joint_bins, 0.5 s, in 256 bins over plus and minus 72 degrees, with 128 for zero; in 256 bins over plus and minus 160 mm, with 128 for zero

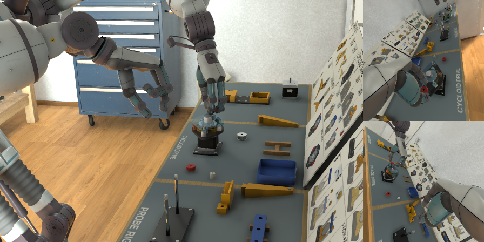R joints 85 85 -47 130 77 -52 3, 618 -334 254, 32 -7 -95, 73 65 20, 10, tips 21 36 153, 24 79 155, 9 55 93. L joints 149 37 -137 113 94 -21 17, 682 55 116, 0 0 -100, -58 81 0, 27, tips 21 -34 153, 34 -81 155, 9 -82 154. Torso joints 442. Base. Camera 950 -1467 691, -21 90 -37, 98 22 -4

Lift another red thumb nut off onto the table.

128 129 128 128 129 129 128 23 128 128 128 128 128 128 128 128 128 102 138 163 115 164 97 48 57 128 128 128 128 128 128 128 128 128 128 128 128 128
